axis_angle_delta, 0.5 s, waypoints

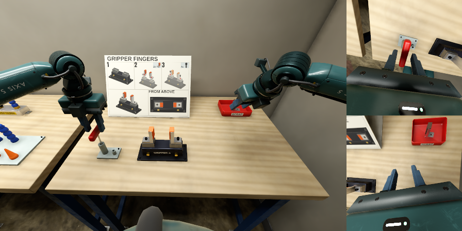R 504 -306 170, 53 6 -85, 9 -100 -1, 38. L 491 206 136, -4 1 -100, -14 -99 0, 37. Base. Head -8 39. Camera 114 -11 468, 77 -10 -63, -13 -99 0

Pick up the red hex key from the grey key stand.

right position: 0.0 0.0 0.0
left position: -0.2 0.1 -5.6; rotation: 0.46 0.84 0.27 1.2; gripper: 3.6
base: 0.0 0.0 0.0
head: -0.2 -0.1
